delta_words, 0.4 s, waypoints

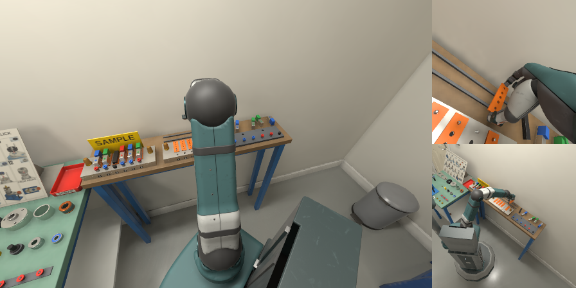R -78 544 700, 4 100 1, -18 -1 98, 46, tips 15 5 124, 15 88 125, 6 44 65. Base. Head -53 44. Camera 600, 0 69 72, 100 0 0

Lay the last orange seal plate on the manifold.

R right 12 up 16 near 74 tipaway 1 ccw 5 tipright 3 close 15t500508500i500492500m500500500 B500500500
